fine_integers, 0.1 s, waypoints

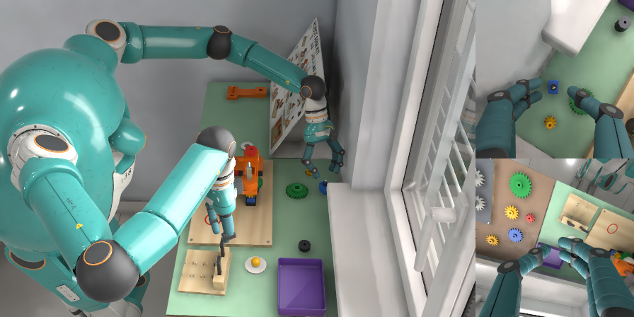R 397 -232 246, 2 2 -100, -39 92 1, 11, tips 0 -15 145, 12 13 146, -12 14 147. L 644 159 77, 19 -35 -92, -88 -48 0, 39, tips 0 28 145, 12 -28 147, -12 -27 146. Base. Camera 494 -1020 1114, -6 76 -65, 100 6 -3
39712,-23242,24584,-6284,30568,301,1126,0,-1476,14521,1151,1342,14619,-1152,1377,14657,64351,15867,7678,24828,-14666,5161,3881,0,2836,14514,1152,-2762,14674,-1151,-2747,14628,0,0,0

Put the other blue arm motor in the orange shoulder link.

39719,-26627,26023,-6445,30710,88,1159,0,-1496,14512,1151,1272,14553,-1152,1382,14656,64521,15692,6411,24809,-14624,5248,3893,0,2843,14511,1152,-2811,14667,-1152,-2789,14620,20,-35,-1
